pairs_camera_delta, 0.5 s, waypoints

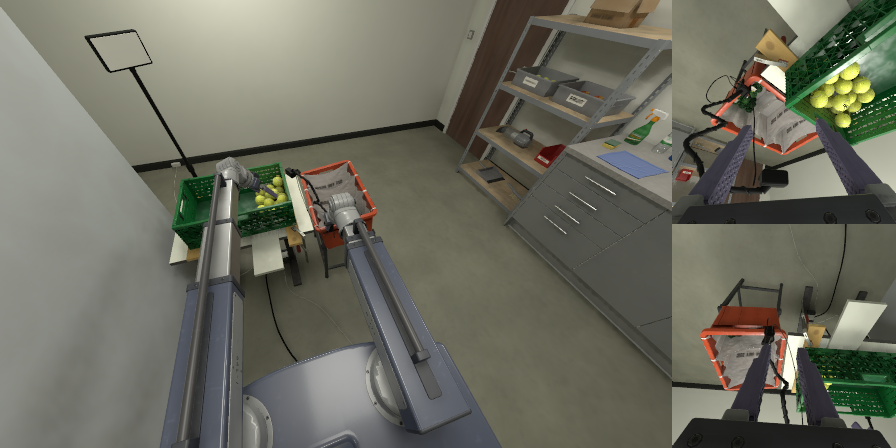R -12 11 879, -12 28 95, -96 22 -18, 32. L -309 -138 991, 24 22 94, -91 -27 30, 80. Camera 1778, 0 -65 -76

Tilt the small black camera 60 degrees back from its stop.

R: position x=+0 y=+0 z=+0 rotation rx=+0.1 ry=+0.0 rz=+0.0 | L: position x=+46 y=-79 z=+53 rotation rx=+4.8 ry=+21.2 rz=+20.2
